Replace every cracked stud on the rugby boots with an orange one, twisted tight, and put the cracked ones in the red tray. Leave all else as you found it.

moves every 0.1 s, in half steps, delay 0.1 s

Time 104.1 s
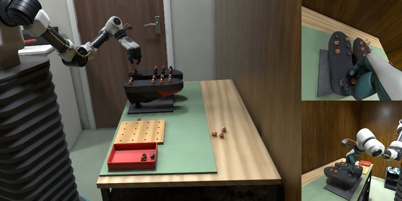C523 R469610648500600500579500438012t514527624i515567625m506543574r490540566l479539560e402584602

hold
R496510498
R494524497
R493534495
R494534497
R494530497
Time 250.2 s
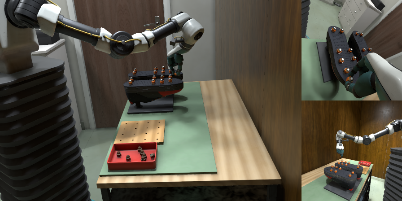C523 R519610588500600500436500577005t515533624i516560625m507545563r490542556l478542551e463563545

B518504522
B528507533
B534509540
B536509543
B535508542
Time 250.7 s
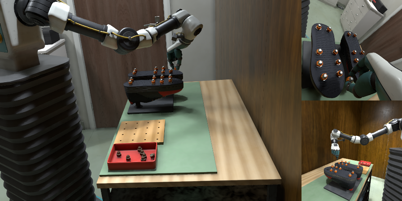C523 R521610613500600500429500570005t515533624i516560625m507545563r490542556l478542551e469563566

B529507535
B521506526
B511503514
hold
R493494493
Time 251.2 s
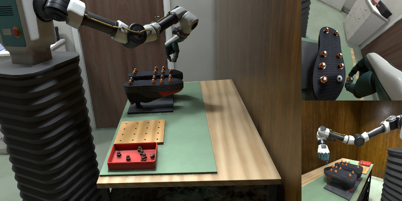C523 R519610646500600499421501561005t515533624i516560625m507545563r490542556l478542551e473564590

hold
hold
hold
hold
hold
